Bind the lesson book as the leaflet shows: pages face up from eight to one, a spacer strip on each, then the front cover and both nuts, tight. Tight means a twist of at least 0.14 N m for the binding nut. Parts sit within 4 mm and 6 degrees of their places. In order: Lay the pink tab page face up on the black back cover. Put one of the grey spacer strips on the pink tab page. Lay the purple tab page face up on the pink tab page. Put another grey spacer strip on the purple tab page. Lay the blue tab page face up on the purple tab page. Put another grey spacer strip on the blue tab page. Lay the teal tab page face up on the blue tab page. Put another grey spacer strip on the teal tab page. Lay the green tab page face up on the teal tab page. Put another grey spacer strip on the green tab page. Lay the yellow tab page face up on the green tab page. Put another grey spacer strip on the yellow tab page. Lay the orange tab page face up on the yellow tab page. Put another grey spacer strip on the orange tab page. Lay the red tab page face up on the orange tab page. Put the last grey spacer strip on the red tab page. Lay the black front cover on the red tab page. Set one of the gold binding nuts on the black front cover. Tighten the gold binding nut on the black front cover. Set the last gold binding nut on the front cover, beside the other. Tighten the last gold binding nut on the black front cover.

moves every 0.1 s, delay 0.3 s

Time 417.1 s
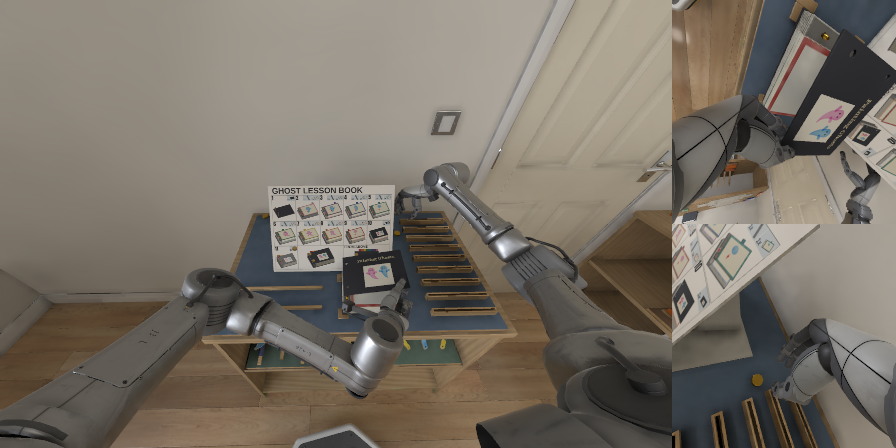C542 R567639418500600499429501571032t515526634i525575635m506574636r489576631e605598318 L544632336550492586486401499000t517457634i526442636m506442635r488453560e436603306 E488541

L499501499t499482493
L499499498500499500500t499482493
Lt499481493
Lt499481493
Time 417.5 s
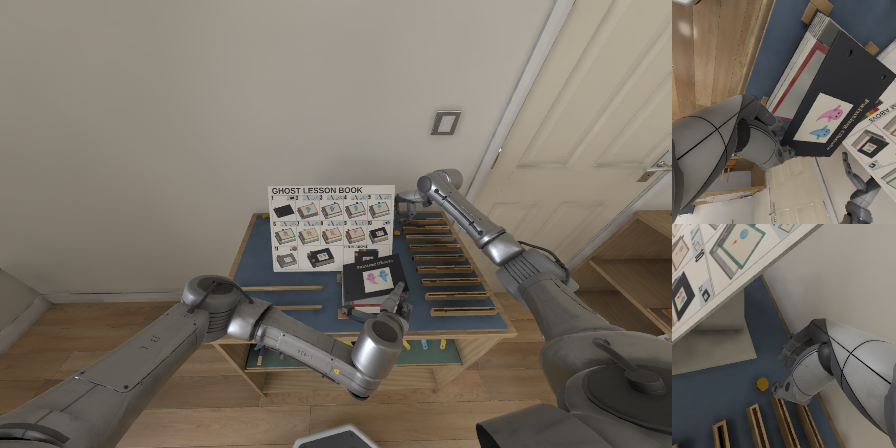C542 R563644418500600500429500571032t515526634i525575635m506574636r489576631e603601318 L544636337547495588482402504000t517457634i526442636m506443635r488453560e436606305 E488541

Lt499482493m500505498
L499500499t499482493
L499502499500501502500t499482493
L500504499500501503500t499482493
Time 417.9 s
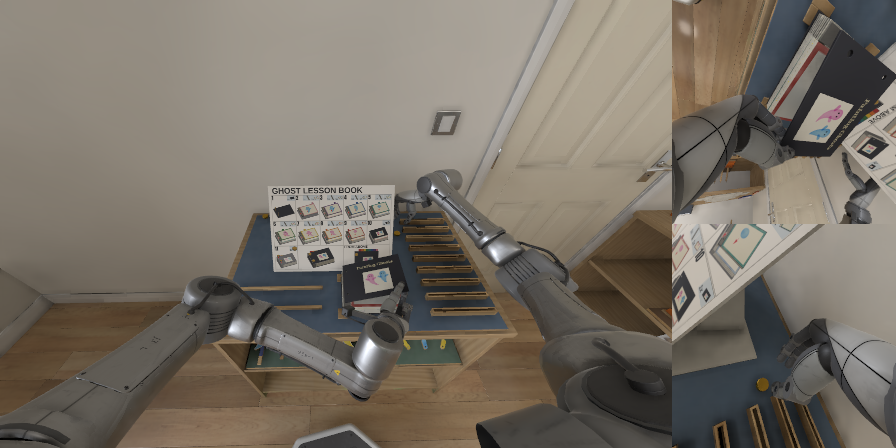C542 R563644418500600500429500571032t515526634i525575635m506574636r489576631e603601318 L544636336546495588482402504000t517457634i526442636m506443635r488453560e436606304 E488541

L500506499500500504500t499482493
L500506499500500504500t499482493
L499506499500501504500t499482493
L499505499500501503500t499482493
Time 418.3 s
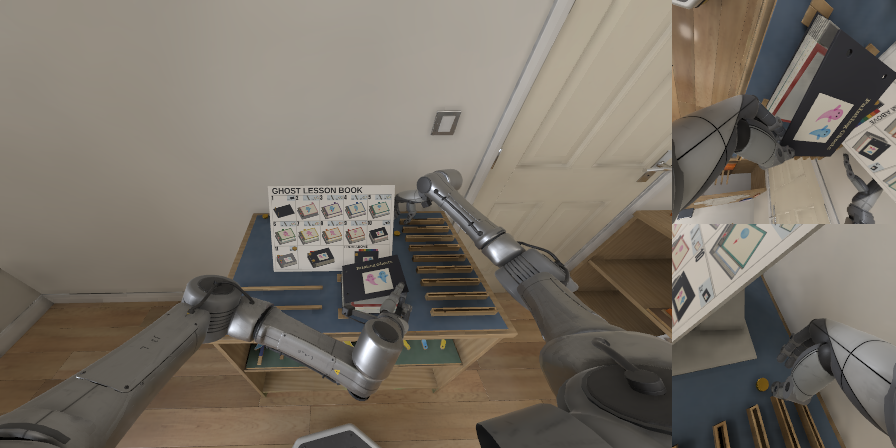C542 R563644418500600500429500571032t515526634i525575635m506574636r489576631e603601318 L544637336547496588484401504000t517457634i526442636m507443635r488453560e437606305 E488541

L499505499500500502500t499482493
L500505499t498482493
L499504498t498482493
Lt498482493
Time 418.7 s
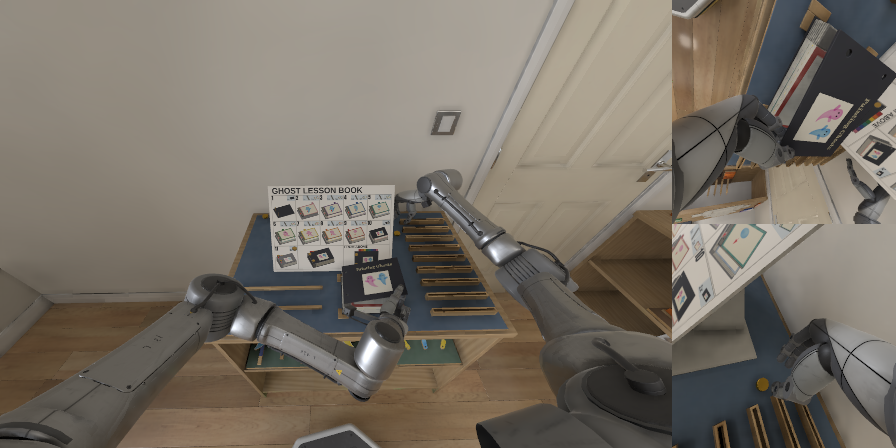C542 R563644418500600500429500571032t515526634i525575635m506574636r489576631e603601318 L544641337548499588489401504000t517457634i526442636m507443635r488453560e438605305 E488541

L499500499t498482493
Lt498482493
Lt498482493
Lt498482493
